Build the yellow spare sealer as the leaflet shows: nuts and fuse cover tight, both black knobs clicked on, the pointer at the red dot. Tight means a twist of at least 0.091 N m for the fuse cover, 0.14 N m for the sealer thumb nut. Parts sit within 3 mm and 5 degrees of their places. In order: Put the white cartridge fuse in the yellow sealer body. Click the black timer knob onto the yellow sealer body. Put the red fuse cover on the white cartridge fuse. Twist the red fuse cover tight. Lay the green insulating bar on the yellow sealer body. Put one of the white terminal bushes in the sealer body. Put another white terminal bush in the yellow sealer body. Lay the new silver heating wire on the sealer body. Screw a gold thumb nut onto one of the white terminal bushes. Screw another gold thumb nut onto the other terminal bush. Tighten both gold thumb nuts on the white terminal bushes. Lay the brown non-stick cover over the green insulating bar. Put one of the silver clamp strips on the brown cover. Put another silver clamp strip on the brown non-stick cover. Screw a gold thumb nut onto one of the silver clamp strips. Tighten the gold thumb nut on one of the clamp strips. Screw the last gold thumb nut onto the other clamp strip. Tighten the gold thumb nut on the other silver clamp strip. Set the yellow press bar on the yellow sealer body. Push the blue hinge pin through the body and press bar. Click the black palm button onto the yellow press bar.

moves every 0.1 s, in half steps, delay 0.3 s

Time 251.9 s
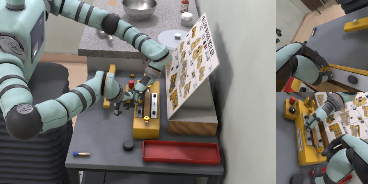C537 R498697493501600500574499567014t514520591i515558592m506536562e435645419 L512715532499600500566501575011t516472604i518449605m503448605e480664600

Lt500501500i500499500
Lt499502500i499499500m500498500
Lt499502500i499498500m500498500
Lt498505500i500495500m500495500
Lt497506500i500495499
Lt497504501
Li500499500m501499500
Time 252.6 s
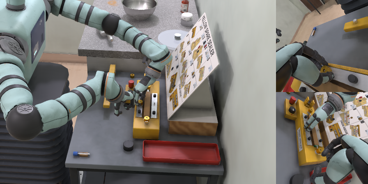C537 R498697493501600500574499567014t514520591i515558592m506536562e435645419 L512715532499600500566500575017t517475604i518445606m503445605e480664600

L496496503500498500500t498500500
L497496501500486500500
L499496502500474500500i500501500
L499496502500468500500
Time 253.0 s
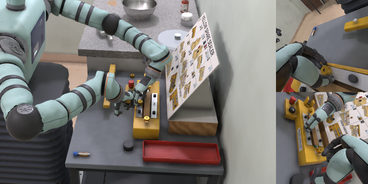C537 R498697493501600500574499567014t514520591i515558592m506536562e435645419 L512715532499600500565500576025t514479605i518441605m503442605e480664600

L498498504500466500500
L498498504498466499500
L497496501498466499500
L497496501500466500500
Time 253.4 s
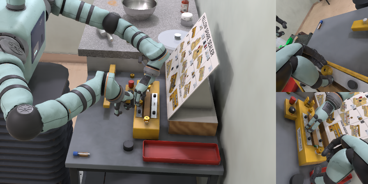C537 R498697493501600500574499567014t514520591i515558592m506536562e435645419 L513715532499600501549500587024t513479604i518442605m504442605e480665605

L497496501500468500500
L496496503498468499500
L496498503498466499500
L498498504500466500500
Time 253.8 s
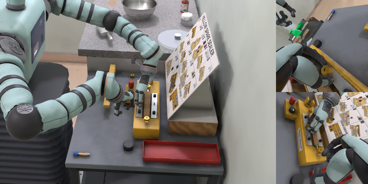C537 R498697493501600500574499567014t514520591i515558592m506536562e435645419 L513715532500600501525500597024t513479604i518442605m504442605e479666612

L497496501500466500500
L497496501500466500500e502486514
L499498502500468500500
L499496502498480499500
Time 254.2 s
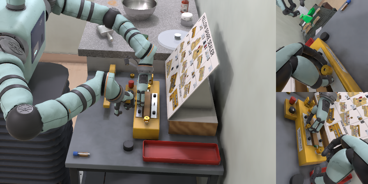C537 R498697493501600500574499567014t514520591i515558592m506536562e435645419 L513715532500600500500500600024t513479604i518442605m504442605e479666618

hold
L499498502m499501500
hold
Lt500499500i500503500m499502500
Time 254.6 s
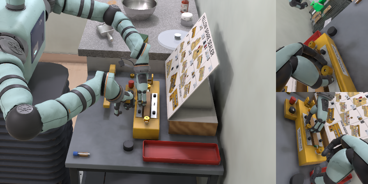C537 R498697493501600500574499567014t514520591i515558592m506536562e435645419 L512715532500600500481500598024t513479604i518442605m504442605e479664621

L498498504t500496500i500505500m500505500
L498498504502500501500i500505500
L498498504t500496500i500506500m500505500
Lt500497500i500501499m500505500
Lt500497500i500500499m500505500
Lt500495499i499507498m500502499
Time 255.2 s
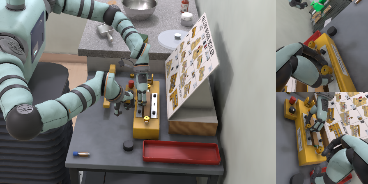C537 R498697493501600500574499567014t514520591i515558592m506536562e435645419 L512715532500600500481500598018t513476604i518446606m503446605e479664621

Lt501487496i499513497m500504498
Lt502480492i499517494m500507496
Lt502480492i499517494
Lt503479492i499518493m501508496
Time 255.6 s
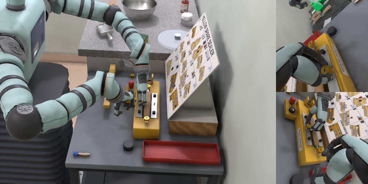C537 R498697493501600500574499567014t514520591i515558592m506536562e435645419 L512715532499600500481499598015t513475604i518446605m503449606e479663621

L498496504498512499500
L498496504498528499500
L496496503500534500500m500507497
L496496503500534500500
L496496503501534498500
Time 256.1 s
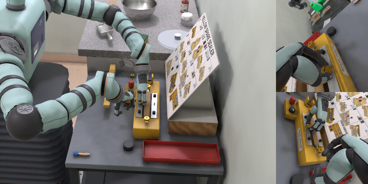C537 R498697493501600500574499567014t514520591i515558592m506536562e435645419 L513715532500600500485500599012t513473604i518447606m504450605e479664621

L496498503501534498500
L496496503500534500500t499481492i498519493
L496496503500534500500
L496496503500534500500t496481493
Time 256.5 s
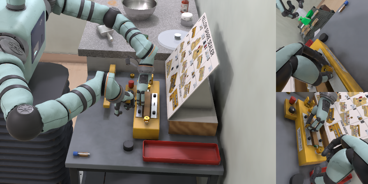C537 R498697493501600500574499567014t514520591i515558592m506536562e435645419 L513715532500600500510500600011t516472604i519447606m503450605e479665617

L495496502500536500500
L494496504500536500500
L494496504500534500500
L494496504501526498500t493482492
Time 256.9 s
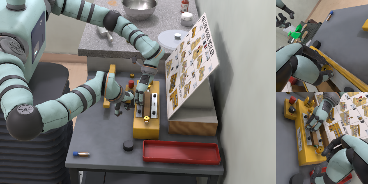C537 R498697493501600500574499567014t514520591i515558592m506536562e435645419 L513715532500600500535500594009t518471604i519447606m502451604e479666611

L494496504501516498500
L494496504502512501500
L494496504502512501500
L496496503498496499500
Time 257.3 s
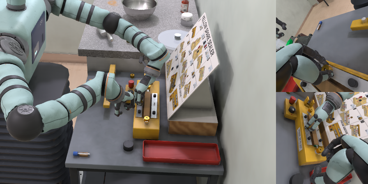C537 R498698492501600500574499567014t514520591i515558592m506536562e435645419 L513715532500600500556500583009t518471604i519447606m502451604e480665604

Lt491482492
hold
hold
hold
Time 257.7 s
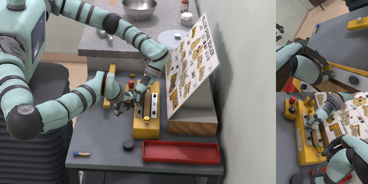C537 R498697492501600500574499567014t514520591i515558592m506536562e435645419 L513715532500600499559501581009t518472604i519448606m502451604e480665603

Lt495490497i499511497m501503499
Lt499499500i500501500m500501500
Lt500501500i500499500m500499500
Lt500501500i500499500m500498500
Lt499502500i500498500m500497500
Lt499502500m500497500
Lt498506500i499495499m500493500
Lt497505500i499497499m501493500
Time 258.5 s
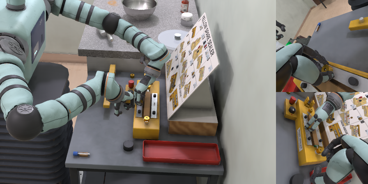C537 R498697493501600500574499567014t514520591i515558592m506536562e435645419 L513715532500600499558501582014t517474604i519445607m502449605e480665603

Lt497503500
Li499500499m501499500
L496492503t498500500
L496484503
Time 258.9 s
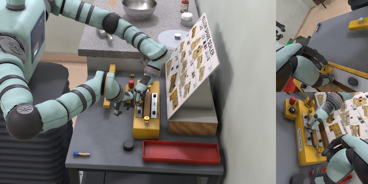C537 R498697493501600500574499567014t514520591i515558592m506536562e435645419 L513715532500600499558501582024t515479604i518442606m502442605e480665603

L498478504
L498478504
L496484503
L497490501
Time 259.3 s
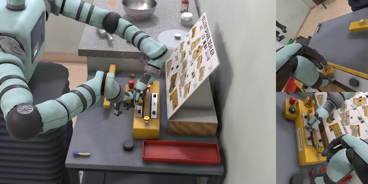C537 R498697493501600500574499567014t514520591i515558592m506536562e435645419 L513713532500600499558501582024t513479604i518442605m503442605e480664604

hold
hold
hold
Ri499501501
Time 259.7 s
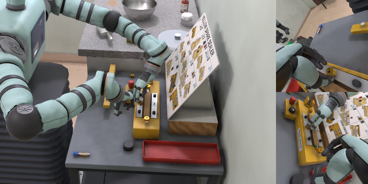C537 R498697493501600500574499567014t514520591i515558592m506536562e435645419 L513711532500600499558501582024t513479604i518442605m503442605e480663604

Rt501496506i499507508m499501508
Rt500485513i500518513m498507525
Rt499475512i501526510m498531539
Rt500475506i504522504m498549533
Rt499484501i504512500m500545517
Ri503505500m501524503
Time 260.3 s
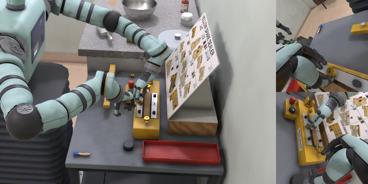C537 R498697493501600500574499567031t514512600i514571603m505539579e435645419 L513711532500600499558501582024t513479604i518442605m503442605e480663604

Rt499496500m501511500
hold
Rm500503500
Lt500502500i500499500m500498500
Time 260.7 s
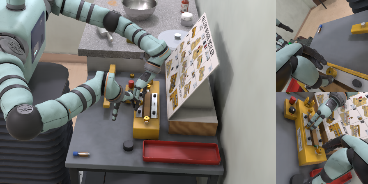C537 R498697493501600500574499567081t513491604i518590604m503586605e435645419 L513711532500600499558501582024t513479604i518442605m503442605e480663604

L497492505501498498500i500498500
L498486510501494498500
L496486518500484500500
L494492532499472502500
L492496545500462500500
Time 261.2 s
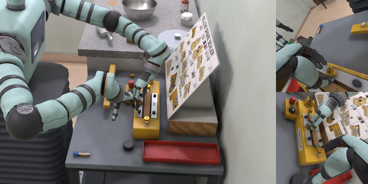C537 R498697493501600500574499567081t513489603i518588605m504590605e435645419 L513711533501600499557500582026t513480604i518441605m503441605e481663605

L492496554500452500500
L491498557499448502500
L489498557499448502500
L489498557500448500500
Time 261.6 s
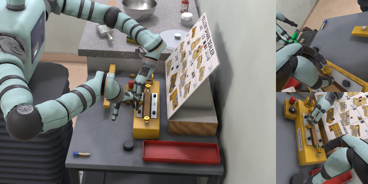C537 R498697493501600500574499567081t513489603i518588605m504590605e435645419 L512709539501600500540500592028t513481604i518440605m503440605e480663617

L491498557500448500500
L491496557499448502500
L491496556499446502500
L491498557500446500500
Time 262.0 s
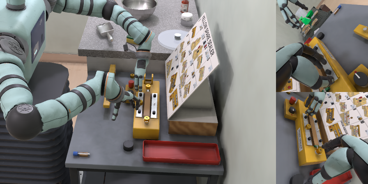C537 R498697493501600500574499567081t513489603i518588605m504590605e435645419 L510709551501600500501500600028t513481604i518440605m503440605e474663636

L491496557500448500500
L491496556500448500500
L491496556500446500500
L491498557501446503500
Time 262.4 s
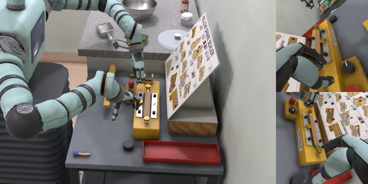C537 R498697493501600500574499567081t513489603i518588605m504590605e435645419 L509709563501600500461500592028t513481604i518440605m503440605e467659650

L491498557501446503500
L493496557500446500500
L491498556500448500500
L491500556502448501500
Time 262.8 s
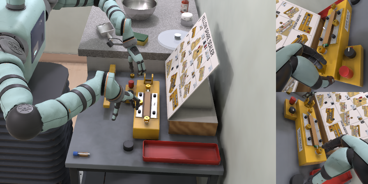C537 R498697493501600500574499567081t513489603i518588605m504590605e435645419 L507709576500600500427500569028t513481604i518440605m503440605e460657659

L491498556502446501500
L491502551500446500500
L492508545500446500500
L491522542502454501500
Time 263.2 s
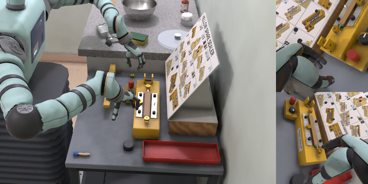C537 R498697493501600500574499567081t513489603i518588605m504590605e435645419 L506709588500600500406500535028t513481604i518440605m503440605e454656665

L493538539502466501500
L495550529502480501500
L496556514e495526496
L496550505
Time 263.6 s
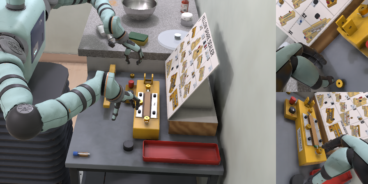C537 R498697493501600500574499567081t513489603i518588605m504590605e435645419 L504712599499600500400499496028t513481604i518440605m503440605e451658666

L497534501
L498518499
hold
hold
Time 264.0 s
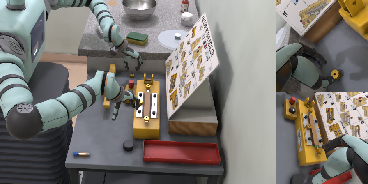C537 R498697493501600500574499567081t513489603i518588605m504590605e435645419 L504723603499600501401499487028t513481604i518440605m503440605e449663666

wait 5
L498504499
L498512499499500497500
L498516499
L498518499
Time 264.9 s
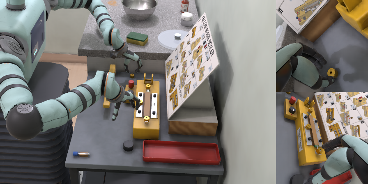C537 R498697493501600500574499567081t513489603i518588605m504590605e435645419 L504726603499600501401499488028t513481604i518440605m503440605e449665666

L500514500
L498510499
hold
hold
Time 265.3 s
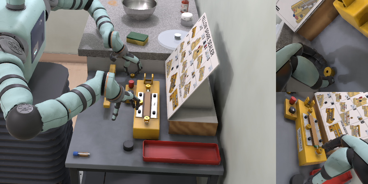C537 R498697493501600500574499567081t513489603i518588605m504590605e435645419 L504730603500600500401500488028t513481604i518440605m503440605e448667665

hold
Lt500495500i500503500m500505500
hold
Li500503500
Lt500496500i500503500m500505500
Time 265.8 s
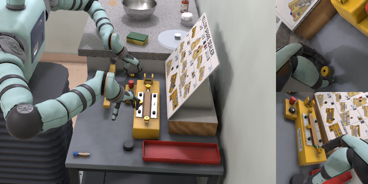C537 R498697493501600500574499567081t513489603i518588605m504590605e435645419 L504731602500600500401500488028t513481604i518440605m503440605e448668665

Li500503500
Lt500497500i500504500m500505500
Lt500502500m500499500
Li500504501
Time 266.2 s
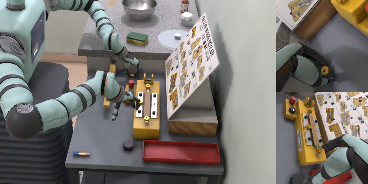C537 R498697493501600500574499567081t513489603i518588605m504590605e435645419 L504731602500600500401500488019t513476604i518443605m503446605e448668665

L498490499i500504500
L498476499t500495499i500501499m501503499
L498456499t501491498i500502498m501505499
L499438497i500500499
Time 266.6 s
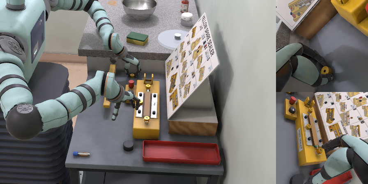C537 R498697493501600500574499567081t513489603i518588605m504590605e435645419 L504731602500600500401500488017t513477604i518447605m503447605e448668665

L500426482498506499500t500494499i500501500
L497516501500500500500t499501502i500501502m500503501
L497548512t499501502i500501501m499503501
Lt499499501i500503500m499504500
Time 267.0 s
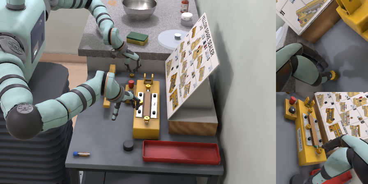C537 R498697493501600500574499567081t513489603i518588605m504590605e435645419 L504723602500600500401500488008t513470603i518450604m504450605e449664666

Lt500496500i500506500m500505500
Lt500495500i500505500m500505500
L497498501t500505500i500496500m500493500
L496498503t500512500i500488500m500486500
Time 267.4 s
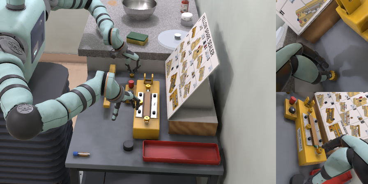C537 R498697493501600500574499567081t513489603i518588605m504590605e435645419 L504725602500600500401500488005t513470605i518451605m503454605e448666666

L495500506t500514500i500486500
L496502505m500490500
L497504501
hold
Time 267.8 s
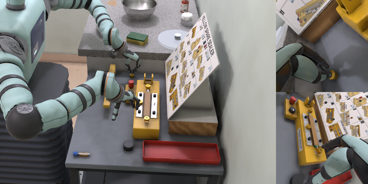C537 R498697493501600500574499567081t513489603i518588605m504590605e435645419 L504725602500600500401500488009t513472605i518450605m503450605e448665666

hold
L497498501
hold
hold
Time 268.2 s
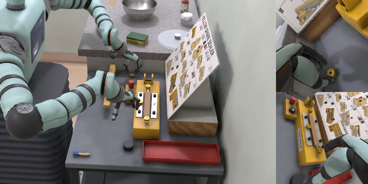C537 R498697493501600500574499567081t513489603i518588605m504590605e435645419 L504726603500600500401500488028t513481605i518440605m503440605e448666666

L497508501
L497518501
L498520499
L499516497499500502500
L498508499
hold
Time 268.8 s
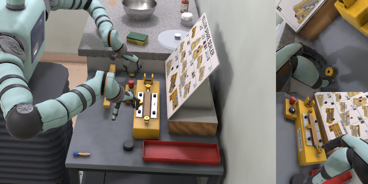C537 R498697493501600500574499567081t513489603i518588605m504590605e435645419 L503729603500600500401500488028t513481605i518440605m503440605e447667666

hold
Lt500496500i500503500m500503500
Lt500494500i500505500m500505500
Lt500494500i500505500m500505500
Lt500495500i500506500m500505500
